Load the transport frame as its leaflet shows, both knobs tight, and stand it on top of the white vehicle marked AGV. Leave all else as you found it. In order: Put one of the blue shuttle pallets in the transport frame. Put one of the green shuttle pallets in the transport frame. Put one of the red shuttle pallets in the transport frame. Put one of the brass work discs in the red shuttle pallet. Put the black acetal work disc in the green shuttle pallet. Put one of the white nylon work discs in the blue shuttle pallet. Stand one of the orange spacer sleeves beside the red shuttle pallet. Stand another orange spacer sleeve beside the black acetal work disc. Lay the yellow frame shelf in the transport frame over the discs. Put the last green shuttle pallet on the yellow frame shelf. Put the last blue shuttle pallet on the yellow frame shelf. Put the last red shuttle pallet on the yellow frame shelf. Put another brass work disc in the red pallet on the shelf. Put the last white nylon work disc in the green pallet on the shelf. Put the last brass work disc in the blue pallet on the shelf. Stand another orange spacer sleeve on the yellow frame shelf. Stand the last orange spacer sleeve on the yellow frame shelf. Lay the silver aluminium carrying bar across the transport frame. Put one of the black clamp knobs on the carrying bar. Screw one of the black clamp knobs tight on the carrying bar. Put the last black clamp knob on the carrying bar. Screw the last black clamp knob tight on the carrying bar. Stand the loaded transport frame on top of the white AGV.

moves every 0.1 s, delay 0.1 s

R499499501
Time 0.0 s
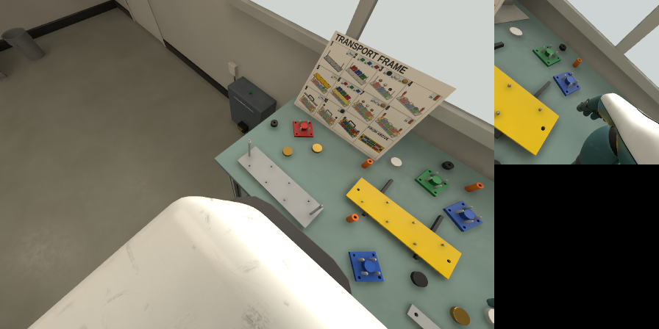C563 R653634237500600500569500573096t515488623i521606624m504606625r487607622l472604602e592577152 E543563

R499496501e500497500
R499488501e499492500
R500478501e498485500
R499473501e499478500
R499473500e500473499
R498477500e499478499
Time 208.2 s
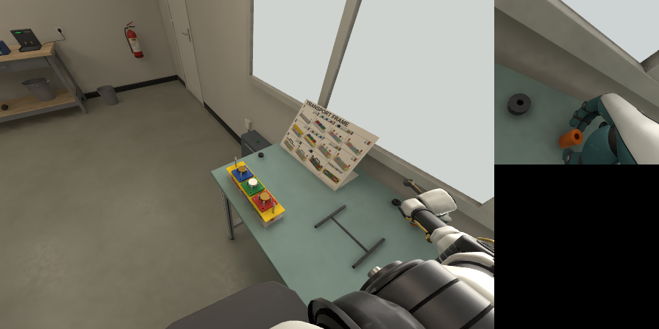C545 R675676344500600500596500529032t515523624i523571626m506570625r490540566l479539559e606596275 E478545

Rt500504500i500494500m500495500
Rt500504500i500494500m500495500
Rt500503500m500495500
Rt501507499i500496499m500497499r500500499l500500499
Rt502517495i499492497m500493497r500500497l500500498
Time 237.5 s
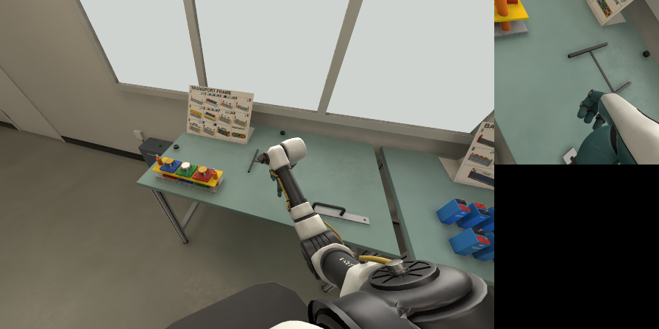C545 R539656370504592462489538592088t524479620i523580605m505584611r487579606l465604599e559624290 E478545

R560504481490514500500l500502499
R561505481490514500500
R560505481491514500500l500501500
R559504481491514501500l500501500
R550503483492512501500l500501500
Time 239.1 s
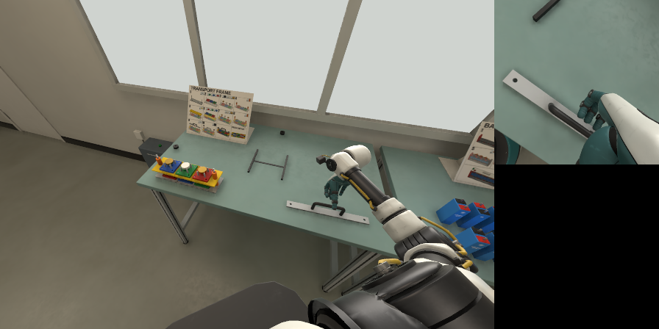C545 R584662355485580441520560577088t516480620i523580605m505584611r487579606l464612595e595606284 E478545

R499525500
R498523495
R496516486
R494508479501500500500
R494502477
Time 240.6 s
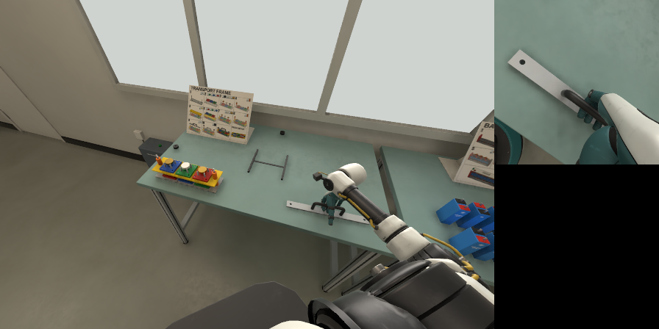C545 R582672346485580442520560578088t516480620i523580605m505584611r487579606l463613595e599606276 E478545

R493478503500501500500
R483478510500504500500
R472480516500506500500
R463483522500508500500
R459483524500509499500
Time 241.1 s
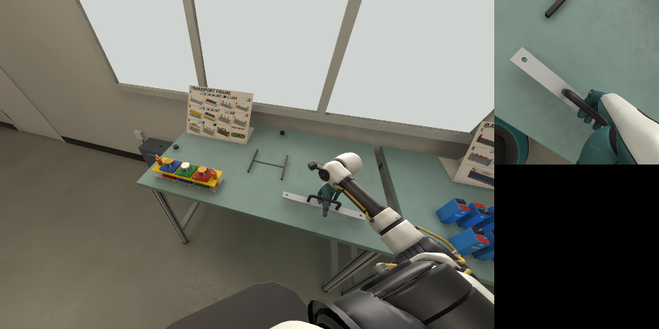C545 R572663352480580443526560575088t516480620i523581605m505584611r487579606l463613595e592610282 E478545

R457484525500509499500
R457483525501509500500
R458483525501509500500
R459483524501509500500
R459483523500508499500
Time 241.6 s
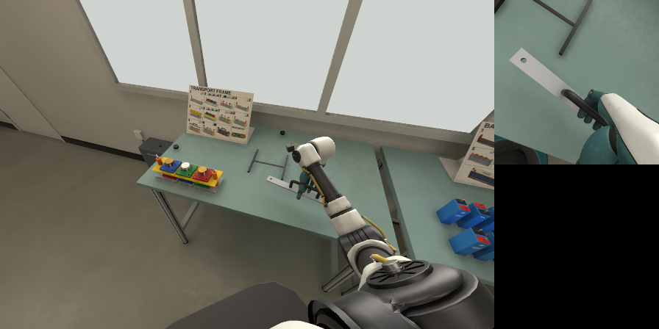C545 R551655365471580447538560570088t516480620i523581605m505584611r487579606l463613595e567618294 E478545

R458483524500509499500
R458483524501509500500
R459483523501509500500
R458483524501509499500
R458483523501509499500
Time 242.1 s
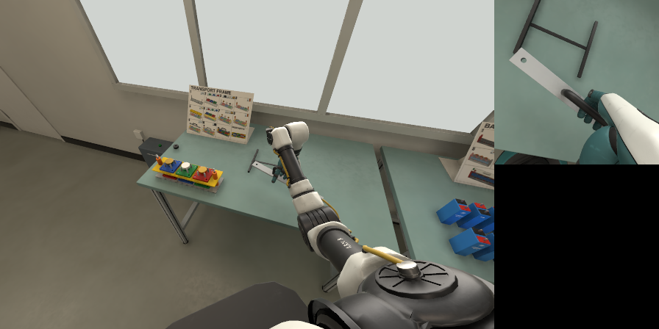C545 R530648378463580452549561563088t516480620i523581605m505584611r487579606l463613595e543614307 E478545

R460484522501509500500
R463484520501508500500
R470487517501507499500
R476489513501505499500
R486493507
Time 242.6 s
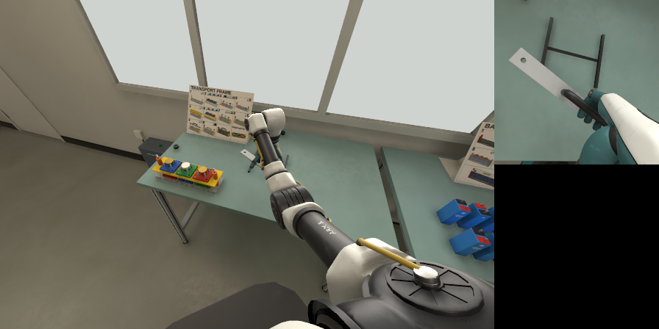C545 R513642388458580457557560556088t516480620i523581605m505584611r487579606l463613595e528603315 E478545

hold
hold
hold
R500497498500501500500
hold
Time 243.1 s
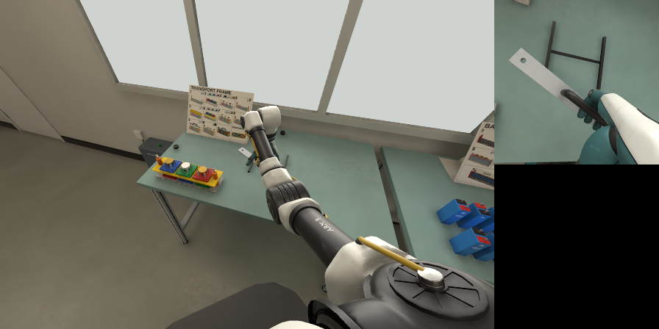C545 R511641389457580458557560556088t516480620i523581605m505584611r487579606l463613595e526602316 E478545

hold
B500500501
B500499502
B501497505
B502496507
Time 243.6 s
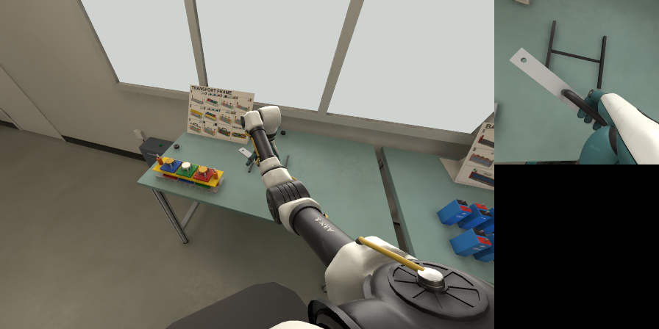C545 R511641389457580458557560556088t516480620i523581605m505584611r487579606l463613595e527602316 E478545

B502495509
B502494510
B503493512
B503492514
B503491516
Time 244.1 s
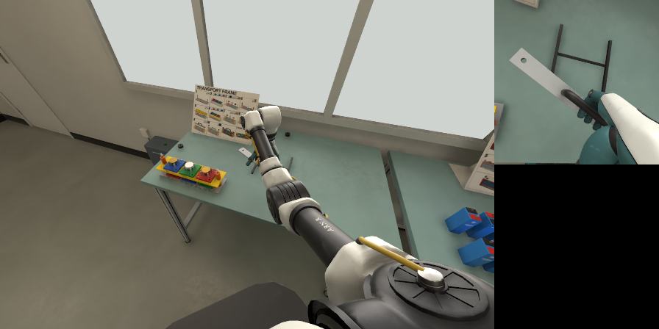C545 R511641389457580458557560556088t516480620i523581605m505584611r487579606l463613595e527602315 E478545

B504491517
B504490517
B504490517
B504490518
B504490518
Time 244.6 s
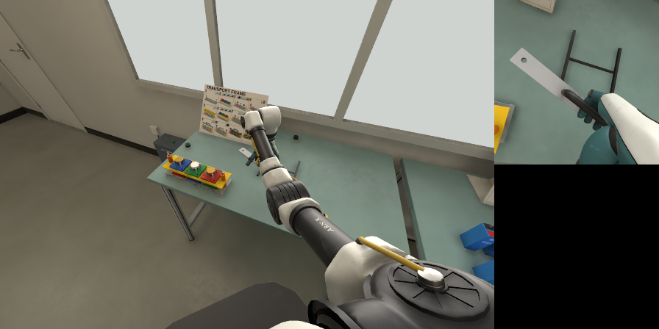C545 R511641389457580458557561556088t516480620i523581605m505584611r487579606l463613595e526602316 E478545

B504490518
B504490517
B503491516
B503492515
B503492514
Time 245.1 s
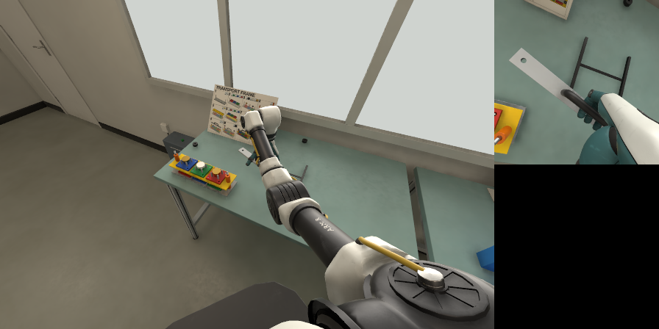C545 R511641389457580458557561555088t516480620i523581605m505584611r487579606l463613595e526602315 E478545

B503493513
B502494511
B502495509
B502496507
B501497505
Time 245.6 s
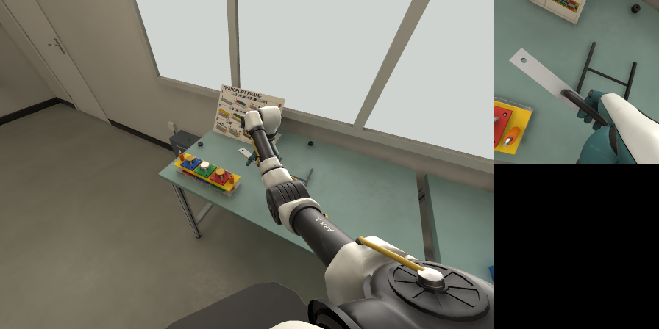C545 R511641389457580458557561556088t516480620i523581605m505584611r487579606l463613595e526602315 E478545

hold
B500499501
B501499502
B501498504
B501497506
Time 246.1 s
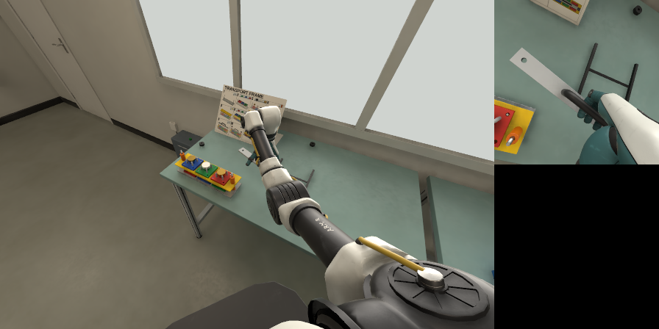C545 R511641389457580458557560556088t516480620i523581605m505584611r487579606l463613595e527602316 E478545

B502495508
B502494511
B503493513
B503492514
B503491515
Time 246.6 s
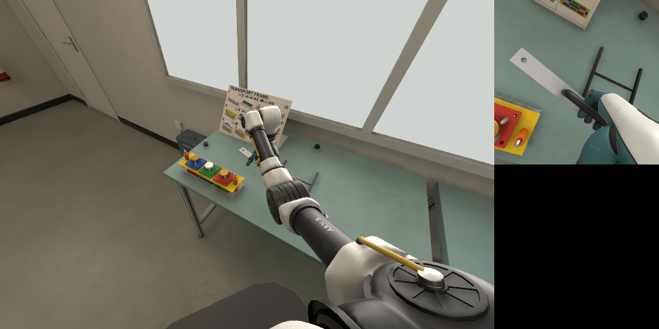C545 R511641389457580458557560556088t516480620i523581605m505584611r487579606l463613595e527602316 E478545

B503491516
B504491517
B504490517
B504490518
B504490518
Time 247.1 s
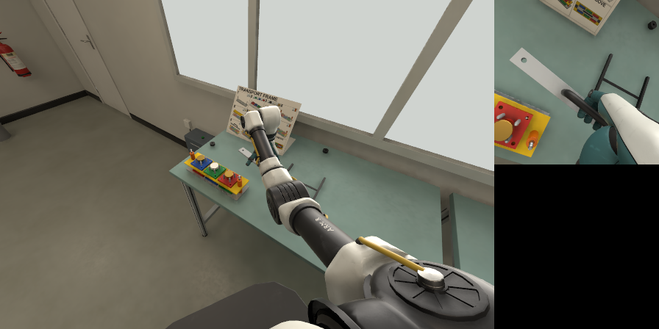C545 R511641389457580458557561555088t516480620i523581605m505584611r487579606l463613595e527602316 E478545

B504490518
B504490517
B504491517
B503491515
B503492514
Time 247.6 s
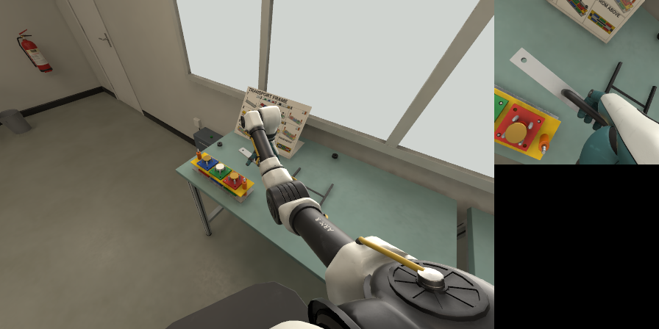C545 R511641389457580458557560555088t516480620i523581605m505584611r487579606l463613595e527602315 E478545

B502493512
B502494511
B502495508
B502497506
B501498504
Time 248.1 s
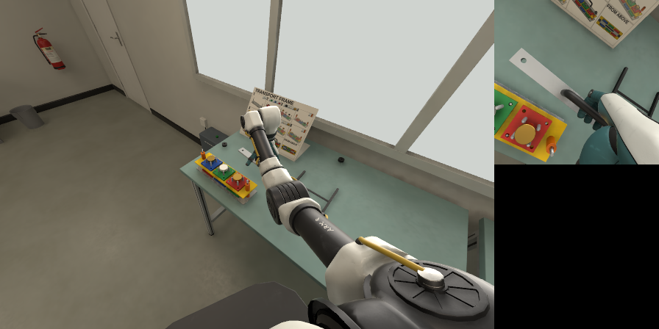C545 R511641389457580458557561555088t516480620i523581605m505584611r487579606l463613595e526602315 E478545

hold
B500499502
B500499503
B501497505
B502496507
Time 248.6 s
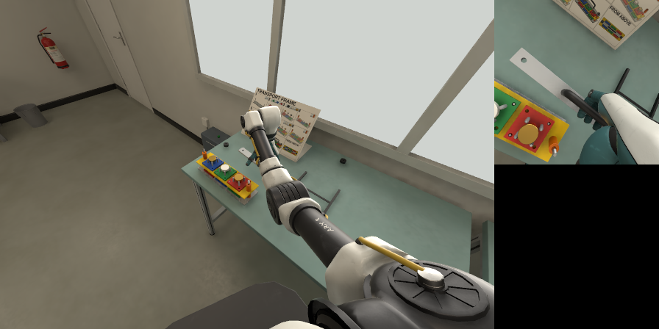C545 R511641389457580458557560556088t516480620i523581605m505584611r487579606l463613595e527602316 E478545

B502495509
B502494511
B503492513
B503492514
B503491515
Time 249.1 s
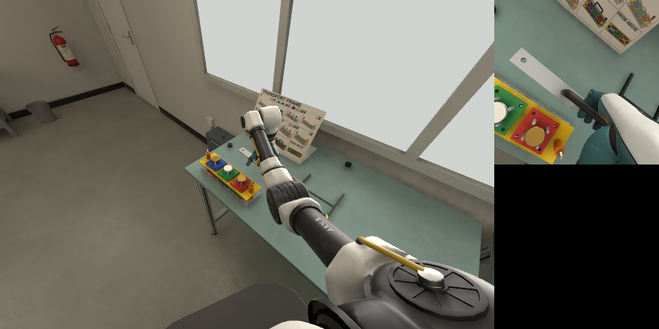C545 R511641389457580458557560556088t516480620i523581605m505584611r487579606l463613595e527602315 E478545

B504491517
B504490518
B504490518
B504490518
B504490518
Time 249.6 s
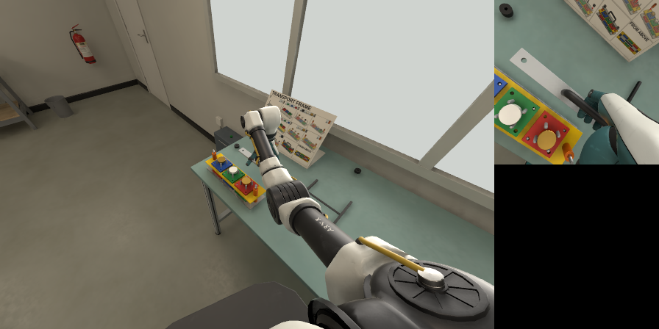C545 R511641389457580458557561556088t516480620i523581605m505584611r487579606l463613595e526602316 E478545

B504490517
B504491516
B503491515
B503492515
B503493513
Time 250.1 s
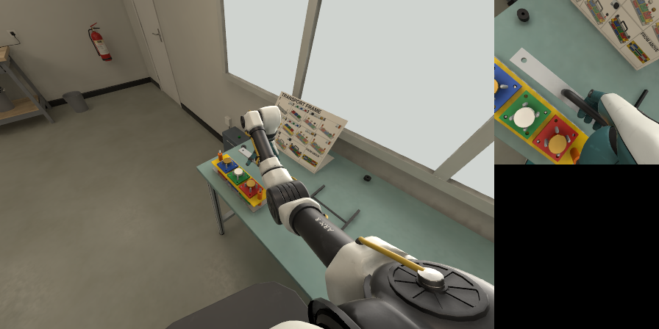C545 R511641389457580458557560555088t516480620i523581605m505584611r487579606l463613595e527602315 E478545

B503494511
B502495509
B501496507
B501497504
hold
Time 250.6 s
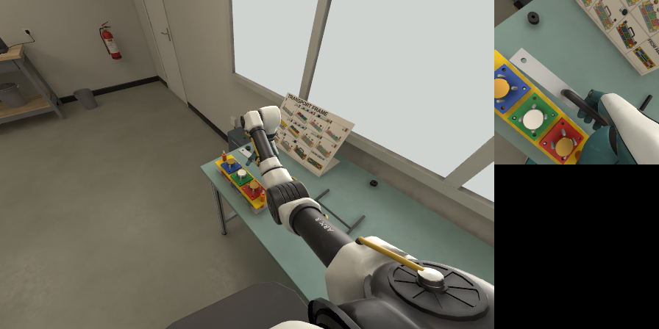C545 R511641389457580458557560555088t516480620i523581605m505584611r487579606l463613595e526602315 E478545

B500499502
B501498505
B502495509
B503493513
B503491515
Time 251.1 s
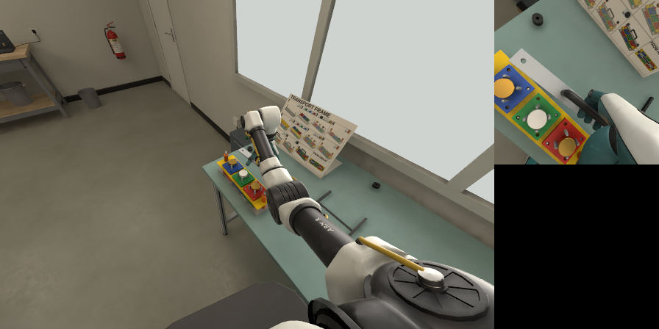C545 R511641389457580458557560556088t516480620i523581605m505584611r487579606l463613595e527602316 E478545

B503491516
B503492515
B503493513
B502494509
B501497505
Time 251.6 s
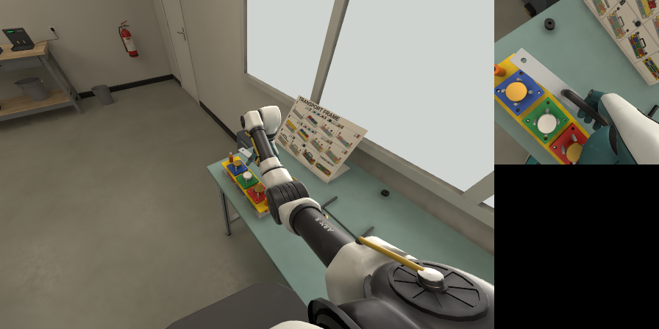C545 R511641389457580458557560556088t516480620i523581605m505584611r487579606l463613595e526602315 E478545

hold
hold
hold
hold
hold
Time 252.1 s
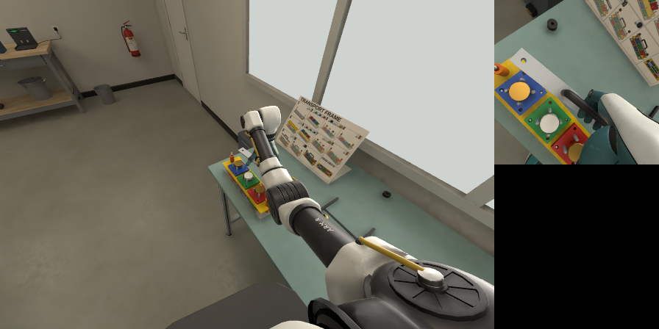C545 R511641389457580458557560556088t516480620i523581605m505584611r487579606l463613595e527602316 E478545

R500498499500500500500
hold
hold
hold
R493491497500502499500
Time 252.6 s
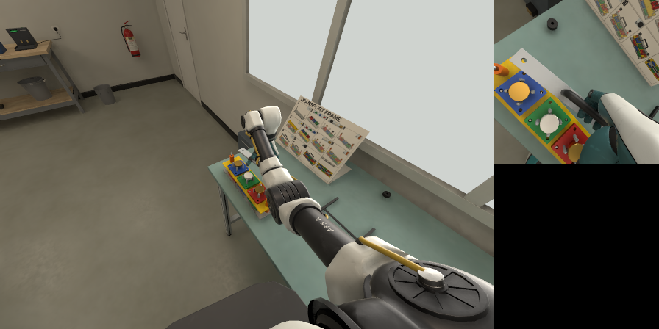C545 R511641389456579457557561555088t516480620i523581605m505584611r487579606l463613595e527602316 E478545

R485485496500504499500
R474480495501506500500
R467482494500507499500
R463487494500509499500
R463495493499509499500
